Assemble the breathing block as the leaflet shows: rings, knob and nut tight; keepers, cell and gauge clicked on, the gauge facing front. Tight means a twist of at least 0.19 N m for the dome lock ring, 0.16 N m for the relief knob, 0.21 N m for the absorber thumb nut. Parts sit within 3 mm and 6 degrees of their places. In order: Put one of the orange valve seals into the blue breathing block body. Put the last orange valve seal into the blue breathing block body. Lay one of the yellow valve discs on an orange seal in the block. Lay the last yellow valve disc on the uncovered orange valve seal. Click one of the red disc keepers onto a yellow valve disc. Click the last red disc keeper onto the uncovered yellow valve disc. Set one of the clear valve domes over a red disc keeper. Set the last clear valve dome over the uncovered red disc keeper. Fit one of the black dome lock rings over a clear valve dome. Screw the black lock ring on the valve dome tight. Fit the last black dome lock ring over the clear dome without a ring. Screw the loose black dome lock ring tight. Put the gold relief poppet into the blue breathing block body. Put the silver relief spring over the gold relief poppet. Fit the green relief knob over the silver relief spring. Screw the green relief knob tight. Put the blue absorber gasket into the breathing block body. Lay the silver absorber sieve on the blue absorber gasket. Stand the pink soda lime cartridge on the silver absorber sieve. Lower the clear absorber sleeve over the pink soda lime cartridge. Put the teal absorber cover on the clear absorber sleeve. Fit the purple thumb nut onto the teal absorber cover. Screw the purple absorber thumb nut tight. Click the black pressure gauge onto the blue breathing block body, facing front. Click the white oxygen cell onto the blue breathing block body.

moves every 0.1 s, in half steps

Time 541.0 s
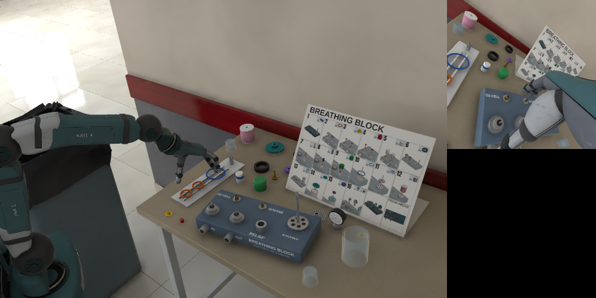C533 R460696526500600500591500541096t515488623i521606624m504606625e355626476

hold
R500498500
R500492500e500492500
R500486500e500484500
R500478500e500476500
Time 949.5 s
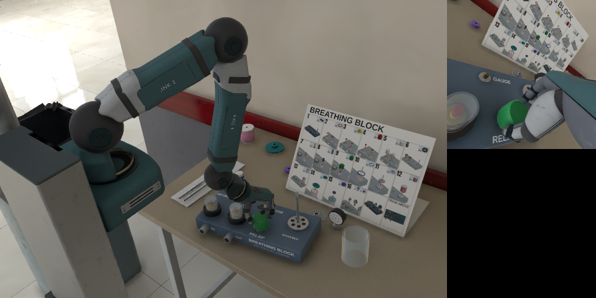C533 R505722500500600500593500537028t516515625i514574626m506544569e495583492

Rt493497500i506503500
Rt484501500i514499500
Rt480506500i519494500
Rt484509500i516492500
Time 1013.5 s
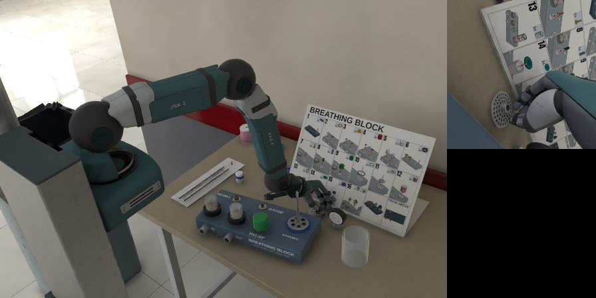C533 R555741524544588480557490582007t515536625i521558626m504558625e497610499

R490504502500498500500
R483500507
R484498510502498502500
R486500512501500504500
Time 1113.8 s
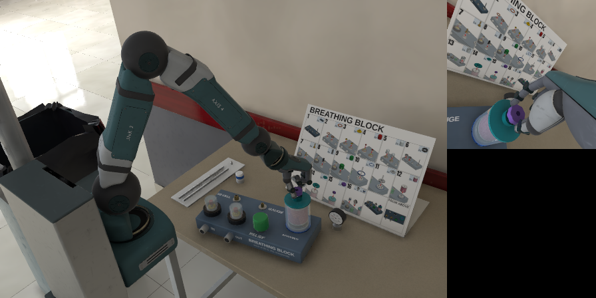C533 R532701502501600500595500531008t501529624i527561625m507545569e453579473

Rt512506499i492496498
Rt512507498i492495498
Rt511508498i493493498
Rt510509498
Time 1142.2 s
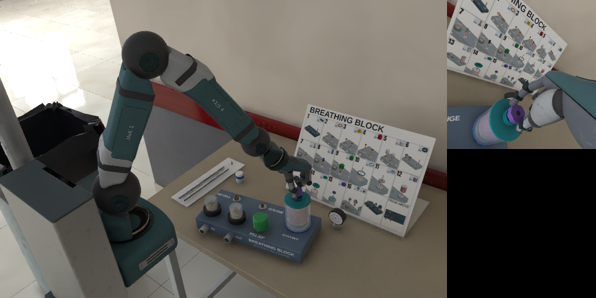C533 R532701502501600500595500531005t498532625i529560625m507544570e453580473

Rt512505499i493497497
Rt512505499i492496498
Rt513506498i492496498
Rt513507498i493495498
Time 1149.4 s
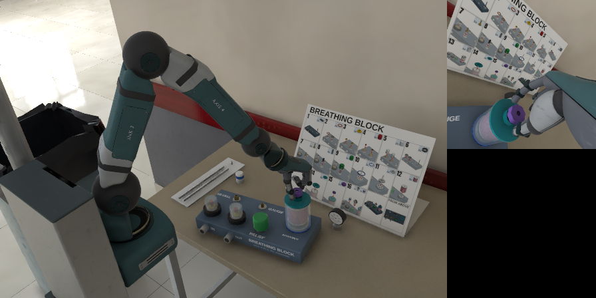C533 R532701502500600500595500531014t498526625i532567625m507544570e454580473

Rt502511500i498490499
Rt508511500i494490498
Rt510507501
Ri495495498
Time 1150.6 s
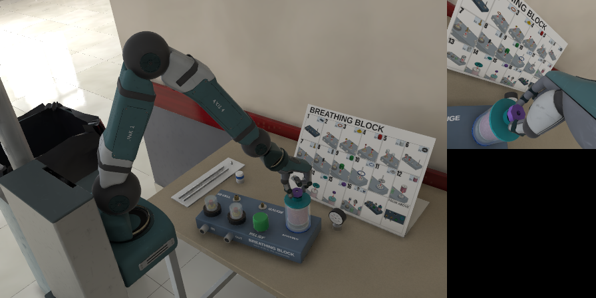C533 R532701502500600500595500531014t512526625i516566625m507544570e454580473

Rt504497500i498504500
Rt503496500i499506500
Rt499497500i503504500
Rt490500500i510501500
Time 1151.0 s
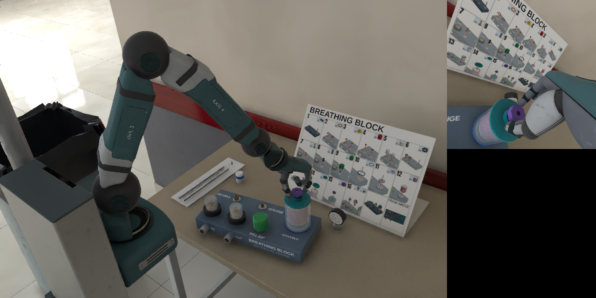C533 R532701502501600500595500531021t515522625i515572625m507544570e454580473

Rt483505500i516495500
Rt482509499i516491500
Rt490510499i510491500
Rt499511499i501491499
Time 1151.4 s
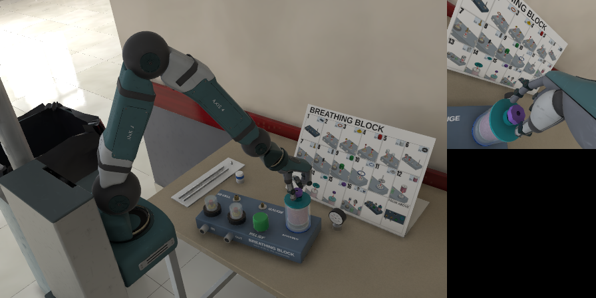C533 R532701502500600500595500531011t496528625i533564625m507544570e454580473

Rt506511500i495490498
Rt508510500i493490498
Rt509506501i495494499
Rt509505500i495495498
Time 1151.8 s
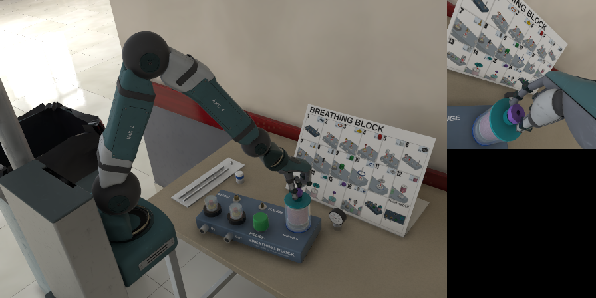C533 R532701502500600500595500531004t498533625i530560625m507544570e454580473

Rt510505500i494496498
Rt511505499i493497498
Rt513505498i493496497
Rt513506498i492496497
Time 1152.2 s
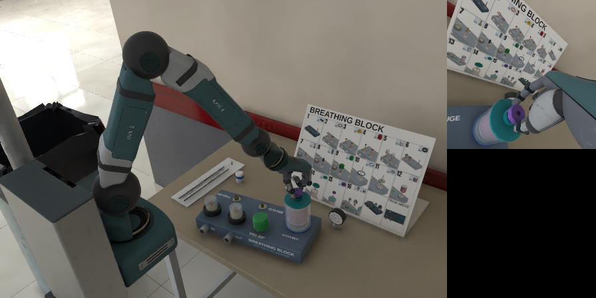C533 R532701502500600500595500531010t503529625i524564625m507544570e454580473

Rt514507498i493494498
Rt513509498i494493498
hold
Rt505499500i497503500
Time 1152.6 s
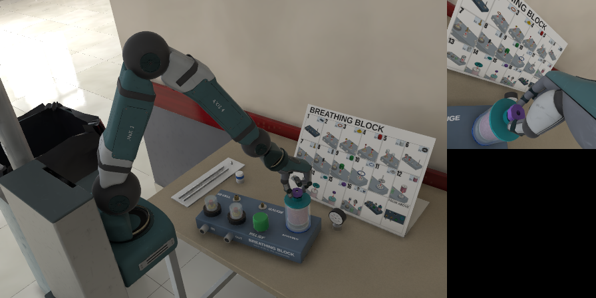C533 R532701502500600500595500531015t513525625i516567625m507544570e454580473

Rt503496500i498506500
Rt500496500i500506500
R500500500t494498500i507503500
Rt485503500i514497500
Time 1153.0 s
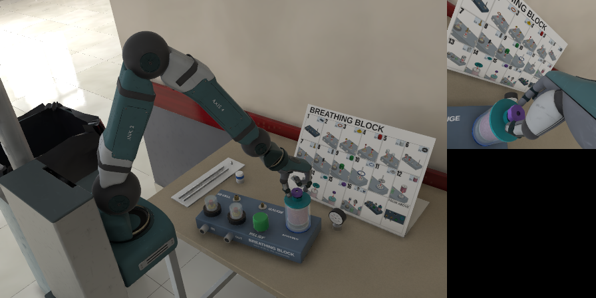C533 R532701502501600500595500531021t515522625i515572625m507544570e454580473

Rt482508499i517492500
Rt486510499i512491500
Rt496510499i505491499
Rt504510500i497490499
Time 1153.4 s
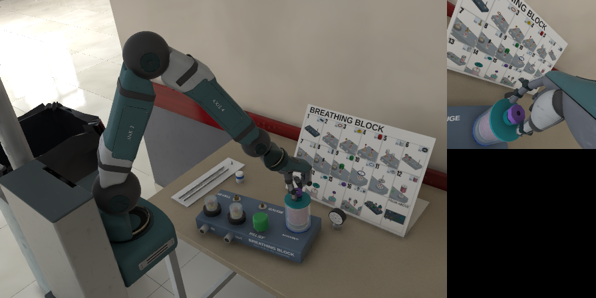C533 R532701502500600500595500531011t496529625i533564625m507544570e454580473

Rt508511500i494490498
Rt509506501i495493499
Ri495495498
Rt510505500i495496498
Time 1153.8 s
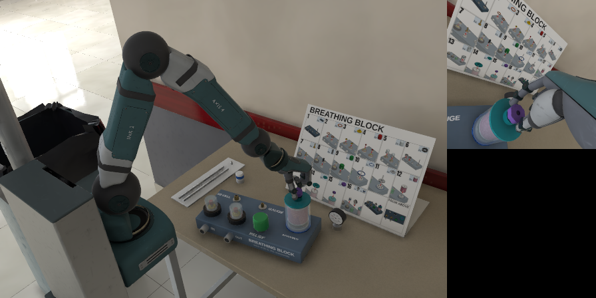C533 R532701502500600500595500531005t499532625i530560625m507544570e454580473

Rt511505499i494496497
Rt512505499i492496498
Rt513505498i492496498
Rt514506498i492495498
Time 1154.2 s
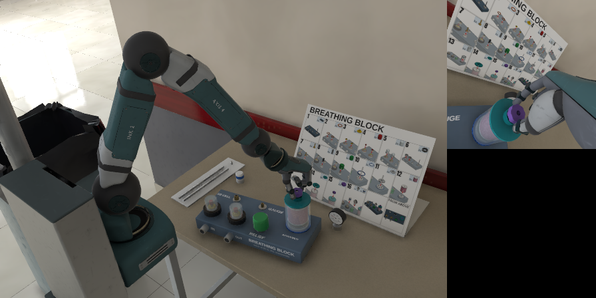C533 R532701502500600500595500531010t503529625i524564625m507544570e454580473

Rt513508498i493494498
Rt511509498
Rt506500500i497502500
Rt504497500i499505500
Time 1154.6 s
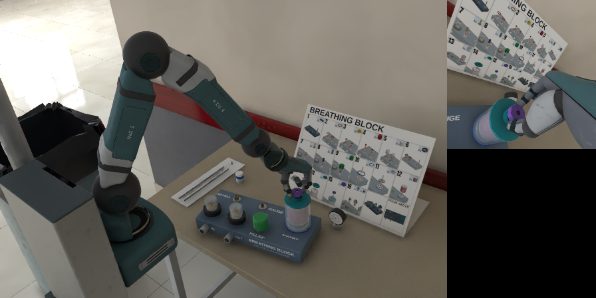C533 R532702502500600500595500531015t514525625i515567625m507544570e454580473

Rt502496500i499505500
Rt497497500i504504500
Rt488501500i511499500
Rt482506500i517494500
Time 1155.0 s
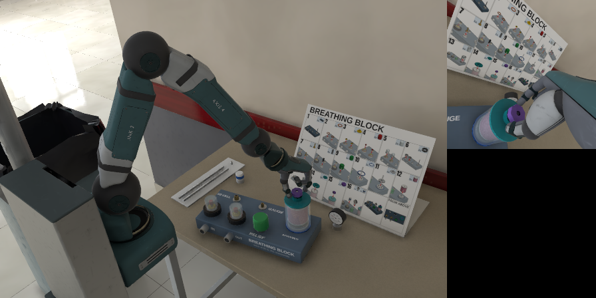C533 R532701502500600500595500531021t514521625i517572625m507544570e454580473

Rt483509499i515491500
Rt492510499i508491500
Rt501511499i499491499
Rt507511500i494490498
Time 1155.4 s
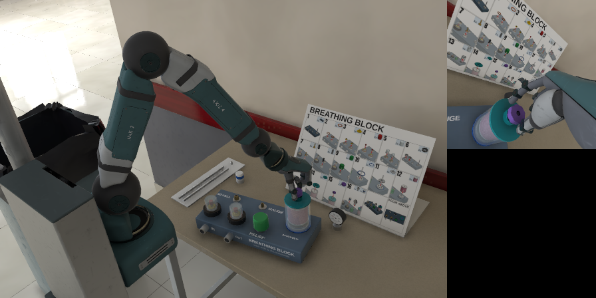C533 R532701502500600500595500531006t496531625i533561625m507544570e454580473

Rt509507501
hold
Rt509505500i495495498
Rt510505499i494496498
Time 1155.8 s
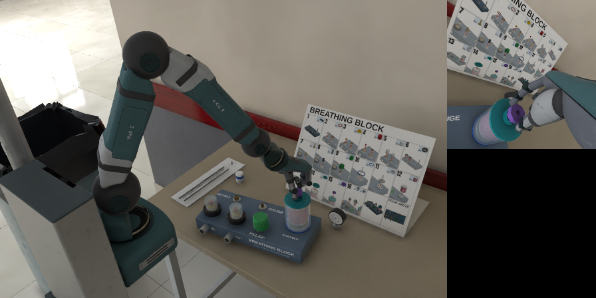C533 R532701502500600500595500531005t499532625i530560625m507544570e454580473

Rt512504499i493497498
Rt513505498i492496497
R500500500t514506498i492496497
Rt513507498i492494498
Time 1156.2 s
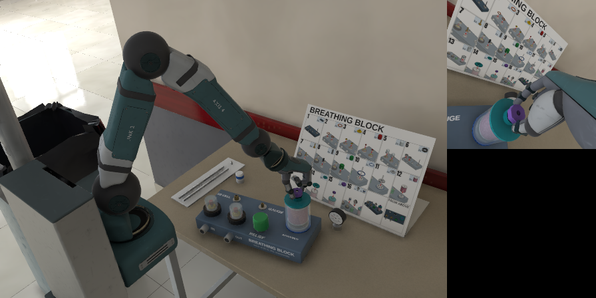C533 R532702502500600500595500531012t505528625i523565625m507544570e454580473

Rt512509498
Rt507500500i496501500
Rt505498500i498503500
Rt504496500i499505500
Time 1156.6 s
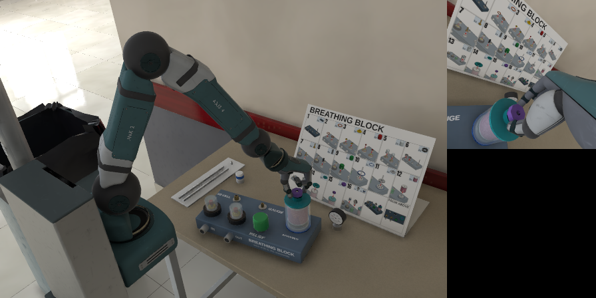C533 R532702502501600500595500531017t513524625i515568625m507544570e454580473

Rt500497500i501504500
Rt492500500i508502500
Rt484504500i515496500
Rt482509499i517492500
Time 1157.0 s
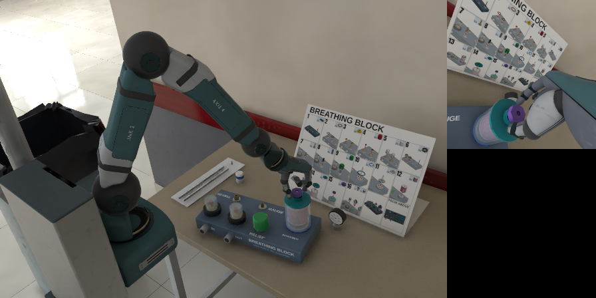C533 R532702502500600500595500531021t510522625i519572625m507544570e454580473

Rt488510499i511491500
Rt497510499i503491499
Rt505510500i496490498
Rt508510500i494490498
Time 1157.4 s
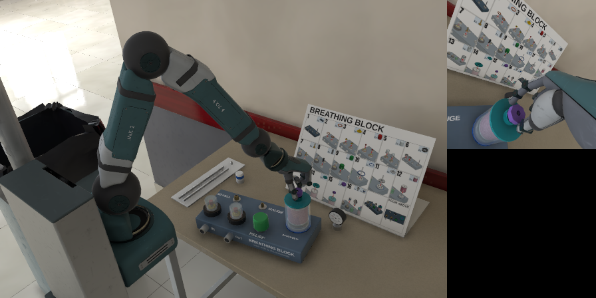C533 R532702502500600500595500531006t496532624i533561625m507544570e454580473

Rt509506501i495494499
Rt509505500i495495498
Rt510504500i495496498
Rt511504499i493497498
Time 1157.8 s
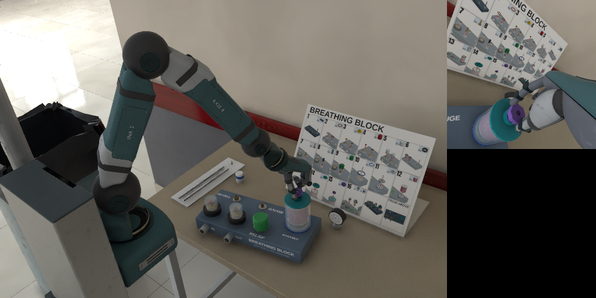C533 R532701502500600500595500531006t500532625i529561625m507544570e454580473

Rt512505499i492497498
Rt514505499i492496498
Rt513507498i492495498
Rt513508498i494493498
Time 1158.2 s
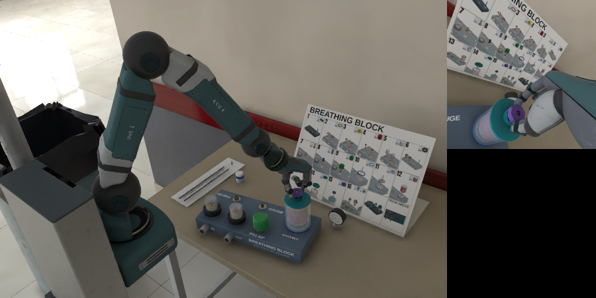C533 R532702502500600500595500531014t508526625i520566625m507544570e454580473

Ri496493498
Rt506500500i498502500
Rt504497500i499505500
Rt502496500i499505500
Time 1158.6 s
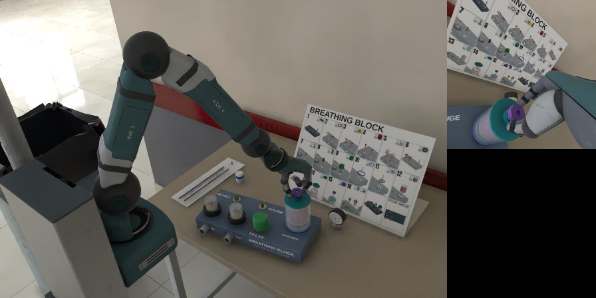C533 R532702502500600500595500531018t514523625i515569625m507544570e454580473

Rt495498500i505503500
Rt487502500i513499500
Rt482507500i518494500
Rt484509499i514492500
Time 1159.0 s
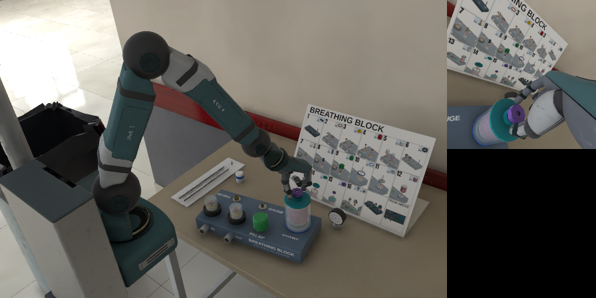C533 R532702502500600500595500531020t507522625i523571625m507544570e454580473

Rt493510499i506491499
Rt503511500i498490499
Rt508511500i494489498
Rt509507501i494493499
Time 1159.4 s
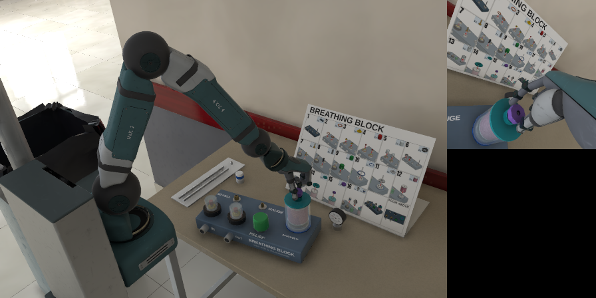C533 R532702502500600500595500531004t497533625i531559625m507544570e454580473

Rt509505500
Rt510504500i495496498
Rt511504499i494496497
Rt512505499i493497497
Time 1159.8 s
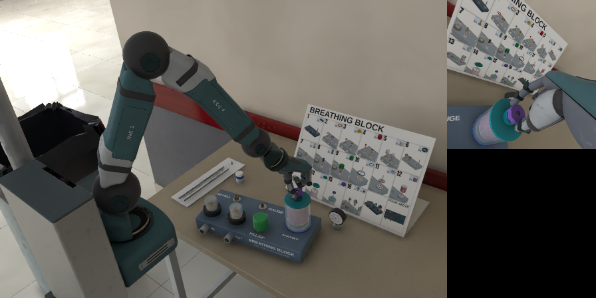C533 R532702502500600500595500531007t500531625i528561625m507544570e454580473

R500500500t513505499i492496498
Rt513506498i492495498
Rt513508498i493494498
Rt511509498i495493498
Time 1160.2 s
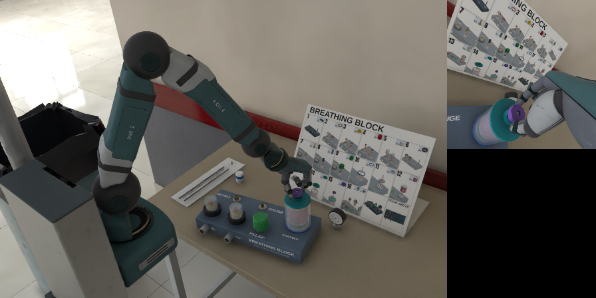C533 R532702502500600500595500531014t509525625i518566625m507544570e454580473

Rt507500500i497502500
Rt504498499i498505500
Rt503497499i499506500
Rt498497500i502504500
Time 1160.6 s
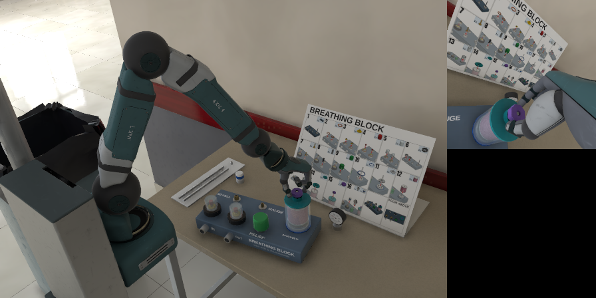C533 R532702502500600500595500531019t515523625i515570625m507544570e454580473

Rt490500500i510500500
Rt483505500i516495500
Rt483509499i517491500
Rt490510500i510491500
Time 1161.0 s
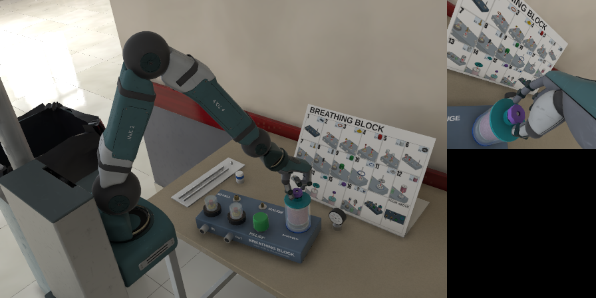C533 R532702502500600500595500531015t500525625i530568625m507544570e454580473

Rt499510500i501491499
Rt506511500i495490498
Rt508510500i493490498
Rt508506501i495495499
